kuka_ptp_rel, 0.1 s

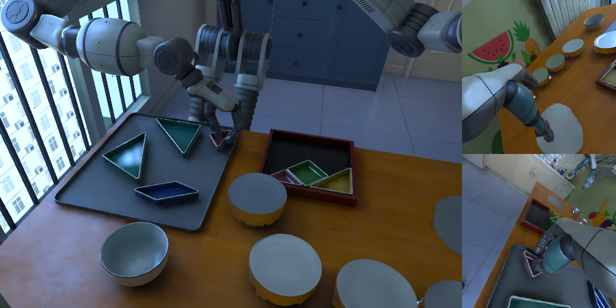R joints 69 30 -95 124 41 -48 10, 340 160 41, 0 8 -100, 2 100 8, 17, tips 21 39 153, 30 76 154, 6 77 154. L joints -1 48 54 98 73 -86 -34, 420 764 229, 0 0 -100, -98 18 0, 119, tips 21 13 152, 30 -130 154, 6 -130 154. Torso joints 506. Camera 1086 469 596, -74 -29 -62, -38 93 2

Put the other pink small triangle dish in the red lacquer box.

R: PTP_REL {A1 -0.18, A2 0.00, A3 -0.07, A4 -0.19, A5 -0.15, A6 0.17, A7 -0.11}
R: GRIP(16.2)
